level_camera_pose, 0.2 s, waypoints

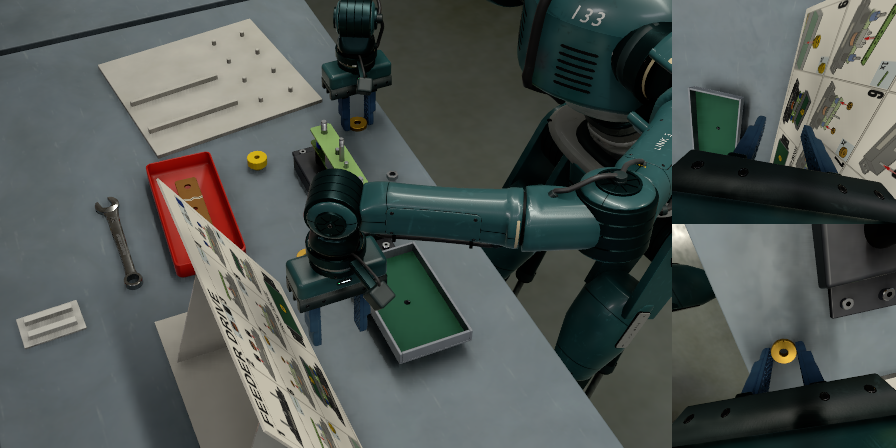R 16 1115 1430, 1 100 0, -93 1 -37, 33. L -16 971 830, 0 100 1, -93 0 -37, 50. Base. Camera 1128, -1 69 72, 100 2 0
R504779608501600500407501463033 L496743458500600501407500463050 B500500500

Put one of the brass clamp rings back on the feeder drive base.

R504766607501600500407501465000 L496743458500600501407500464050 B499500500
